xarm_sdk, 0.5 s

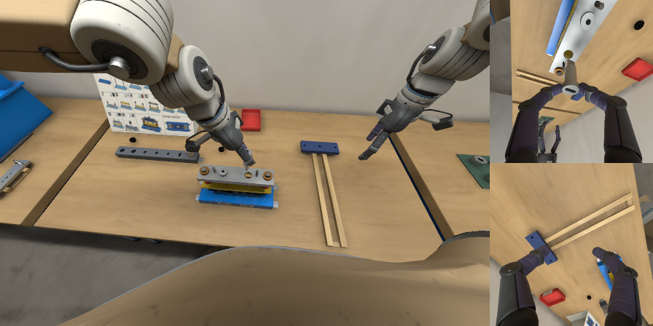R 328 -403 235, 0 0 -100, -71 71 0, 69, tips 0 -43 146, 0 42 147. L 340 -56 259, 11 -39 -91, 96 28 0, 21, tips 0 18 146, 0 -20 146. Base. Head -9 56. Camera 88 -14 596, 55 -8 -83, -15 -99 0
right.set_servo_cartesian([328.1, -402.6, 235.2, -180.0, 0.2, -134.8])
right.set_gripper_position(463)
right.move_thumb(0.0, -42.9, 145.9)
right.move_index(0.0, 42.4, 146.6)
left.set_servo_cartesian([339.8, -55.9, 259.3, 179.9, 23.9, 106.0])
left.set_gripper_position(145)
left.move_thumb(0.0, 18.2, 145.6)
left.move_index(0.0, -19.8, 146.1)
base.move(0.0, 0.0, 0.0)
head.move(-8.7, 56.3)

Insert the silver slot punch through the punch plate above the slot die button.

right.set_servo_cartesian([328.9, -401.7, 235.4, -180.0, 0.1, -134.8])
right.set_gripper_position(462)
right.move_thumb(0.0, -43.6, 145.8)
right.move_index(0.0, 42.1, 146.6)
left.set_servo_cartesian([334.9, -61.9, 235.1, 180.1, 24.2, 106.0])
left.set_gripper_position(46)
left.move_thumb(0.0, 1.6, 138.4)
left.move_index(0.0, 3.0, 136.4)
base.move(-0.1, -0.2, 0.0)
